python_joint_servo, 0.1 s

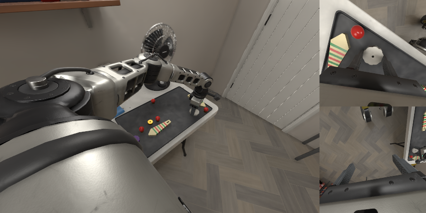R joints 103 32 -68 101 -71 116 -104, 385 -121 1138, 0 0 -100, 0 100 0, 110. L joints 75 32 -100 56 89 -68 129, 552 268 760, 0 0 -100, -97 -24 0, 53. Torso joints 394. Base. Head 49 46. Camera 93 61 1268, 46 52 -72, 75 -66 0
right.servo_j([1.803, 0.559, -1.179, 1.767, -1.247, 2.023, -1.819])
right.gripper.move(0.110)
left.servo_j([1.309, 0.562, -1.744, 0.981, 1.557, -1.189, 2.258])
left.gripper.move(0.053)
torso.move(0.394)
base.move(0.000, 0.000, 0.000)
head.move(0.849, 0.800)

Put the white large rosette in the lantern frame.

left.servo_j([1.316, 0.569, -1.743, 0.995, 1.556, -1.196, 2.266])
left.gripper.move(0.043)
head.move(0.848, 0.800)
